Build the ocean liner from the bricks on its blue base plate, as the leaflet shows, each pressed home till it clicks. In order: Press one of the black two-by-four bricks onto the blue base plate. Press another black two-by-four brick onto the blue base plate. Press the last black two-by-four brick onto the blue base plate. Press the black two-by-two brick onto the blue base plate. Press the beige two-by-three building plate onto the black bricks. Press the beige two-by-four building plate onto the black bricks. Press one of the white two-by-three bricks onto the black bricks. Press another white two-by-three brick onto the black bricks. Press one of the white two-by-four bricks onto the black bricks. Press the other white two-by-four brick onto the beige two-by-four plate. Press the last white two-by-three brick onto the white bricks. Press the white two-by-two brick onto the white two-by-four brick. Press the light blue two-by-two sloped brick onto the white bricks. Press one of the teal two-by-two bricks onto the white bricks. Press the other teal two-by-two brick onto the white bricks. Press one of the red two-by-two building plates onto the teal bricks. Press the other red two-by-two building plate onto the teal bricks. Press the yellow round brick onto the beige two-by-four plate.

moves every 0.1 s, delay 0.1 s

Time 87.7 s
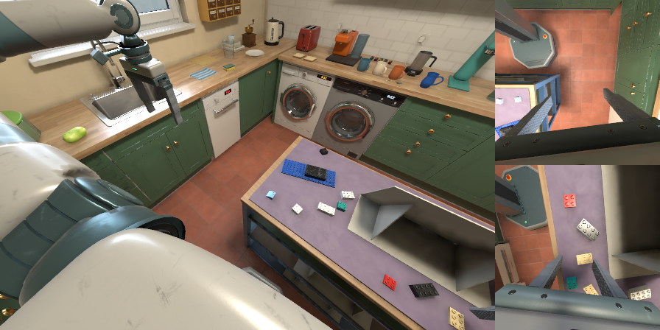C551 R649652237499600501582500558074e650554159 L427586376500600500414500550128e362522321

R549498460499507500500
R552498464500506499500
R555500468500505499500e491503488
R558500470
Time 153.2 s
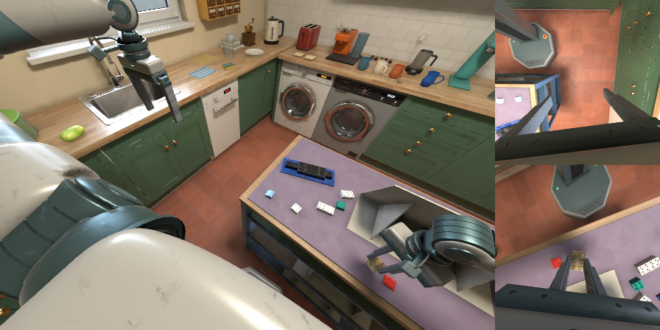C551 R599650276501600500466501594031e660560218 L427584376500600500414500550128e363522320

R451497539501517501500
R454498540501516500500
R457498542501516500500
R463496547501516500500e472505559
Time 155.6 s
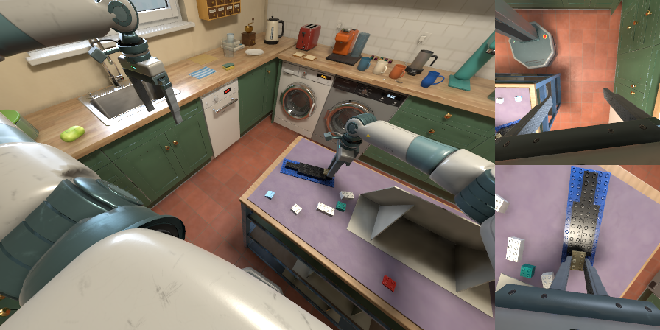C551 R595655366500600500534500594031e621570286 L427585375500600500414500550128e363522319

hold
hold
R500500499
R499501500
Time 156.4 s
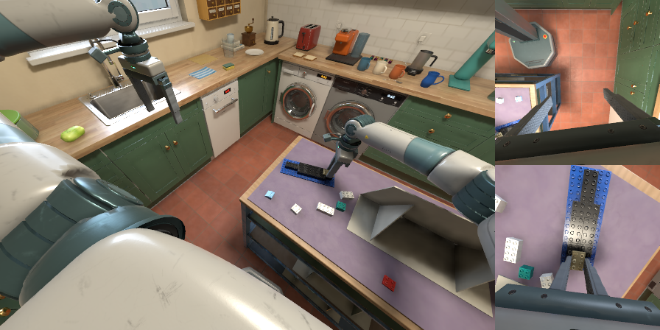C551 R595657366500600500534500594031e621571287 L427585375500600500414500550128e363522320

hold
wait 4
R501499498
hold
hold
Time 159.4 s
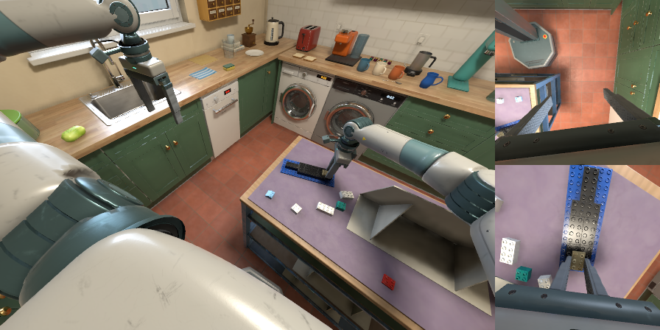C551 R596659368500600500534500594031e620573289 L428585376500600500414500550128e364522321

R501502499
R501498499
R500497499
R500496498
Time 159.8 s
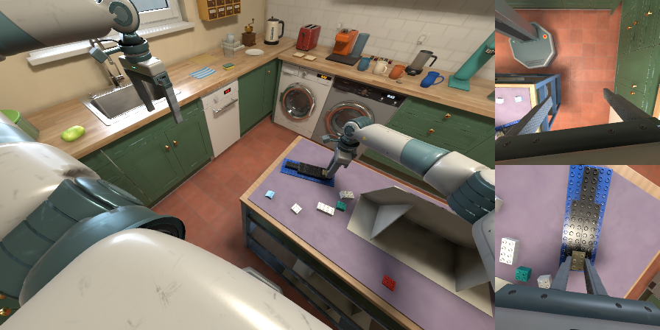C551 R595658367500600500534500594031e620572287 L427585376500600500414500550128e363522320

hold
hold
hold
hold
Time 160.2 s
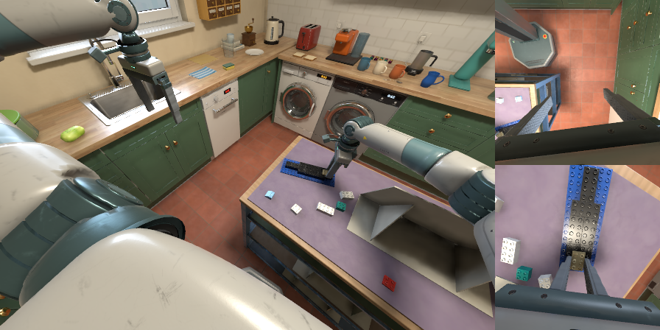C551 R595658367500600500534500594031e620572287 L427585375500600500414500550128e363522320

hold
R500500499
R500501498
hold
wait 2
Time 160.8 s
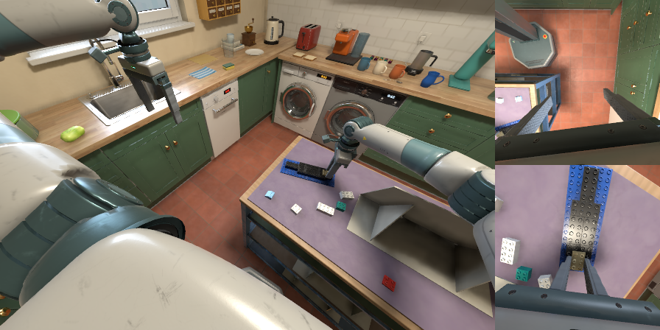C551 R595658367500600500534500594031e620572287 L427585375500600500414500550128e363522320

hold
R500499499500500500514
hold
hold
hold
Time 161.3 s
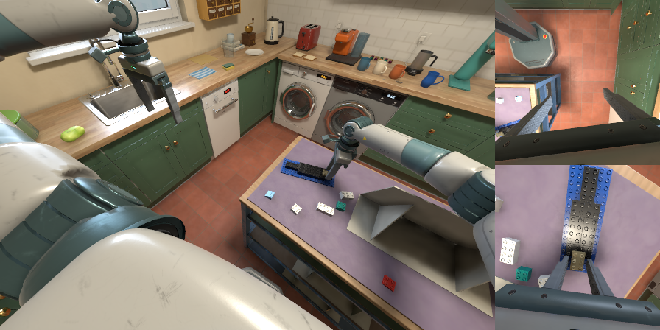C551 R595659367500600500534500594045e620572287 L427585375500600500414500550128e363522320

R501498498
R501495498
R501486498
R500474498
R500471498
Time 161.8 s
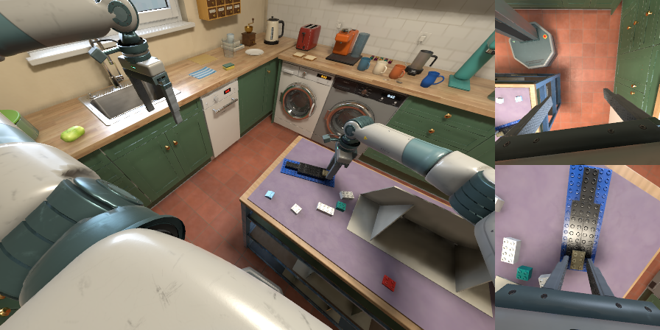C551 R595657367500600500534500594045e620571287 L427585375500600500414500550128e363522320

hold
R501491498
hold
hold
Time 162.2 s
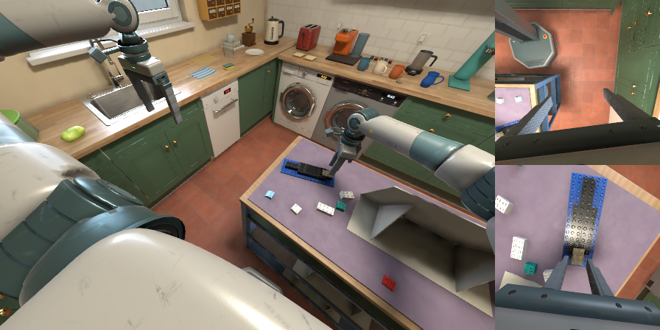C551 R595650367500600500534500594045e622567287 L427585375500600500414500550128e363522320

R500499499
R496498494
R489497485
R480495473
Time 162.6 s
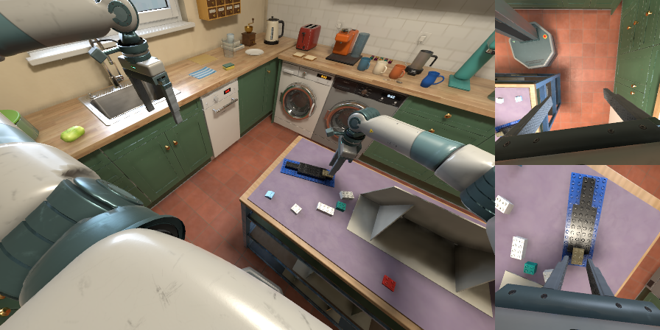C551 R595650366500600500534500594045e622567287 L427585375500600500414500550128e362522320

R472495461500499500500
R467495451
R466497445
R465498442499499501500e517498483
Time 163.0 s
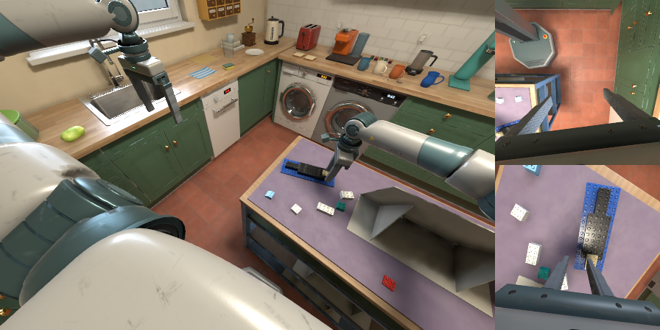C551 R587649356501600500533499594045e627566282 L427585375500600500414500550128e363522320

R465499441
R465499442499499501500
R465500443
R470501444499499500500
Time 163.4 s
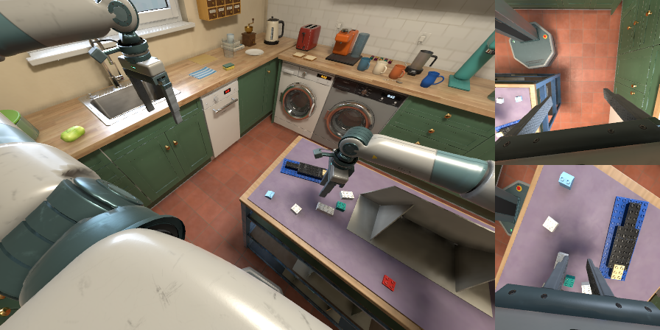C551 R575648337500600501533499595045e633566276 L427585375500600500414500550128e363522320

R478501443
R493502442
R509503440499499501500
R523504440
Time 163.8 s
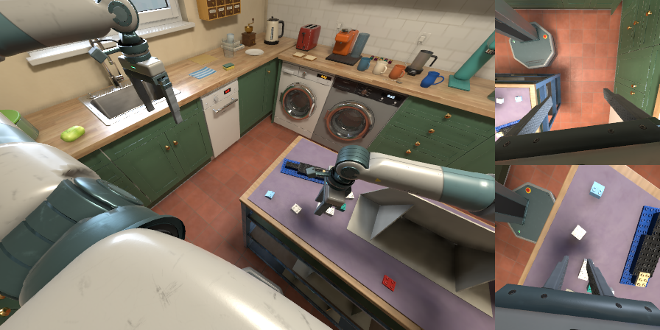C551 R567649318501600501532499595045e637568271 L427585375500600500414500550128e363522320

R529505441499498501500e532500451
R532505444
R535503447
R540501451500499500500
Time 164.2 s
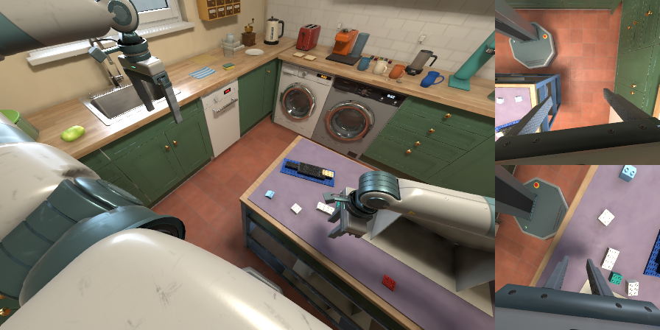C551 R575650299500600500530500595045e647568256 L427584375500600500414500550128e362522320

R546500454e525490433
R550500456
R552501457499499500500
R551501457
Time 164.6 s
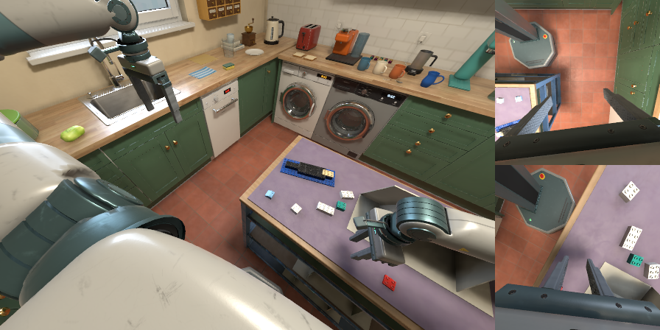C551 R590651283500600501529499596045e657565233 L427584376500600500414500550128e363522320

R550500457
R549500457500499499500
R549500457e500486426
R550500457500498499500
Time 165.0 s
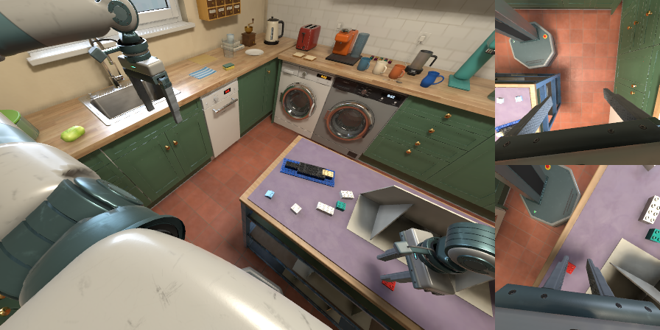C551 R607651269499600500528500596045e661562206 L427584376500600500414500550128e362522320

R550499458
R550500458
R550501458499499500500
R551502459
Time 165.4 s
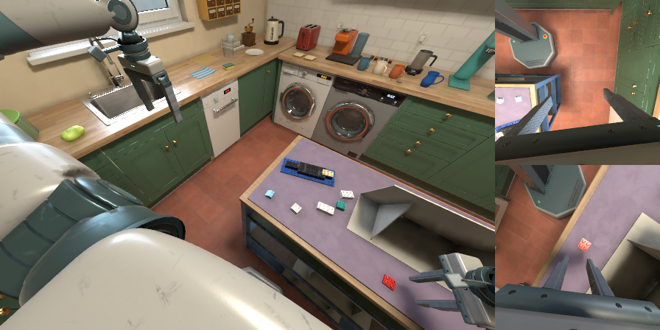C551 R624651255500600500526500596045e658558181 L427584376500600500414500550128e362522321

R553502459500498500500
R554502460
R554502460500498499500
R554501462
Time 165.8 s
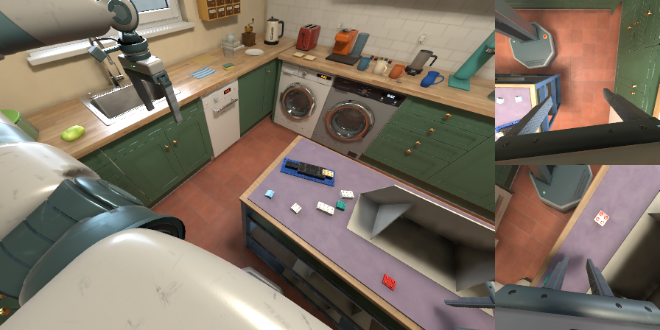C551 R642652242499600500525500597045e652555162 L427584376500600500414500550128e363522321

R554501465500498499500
R557502468
R559503472
R555504478500499499500
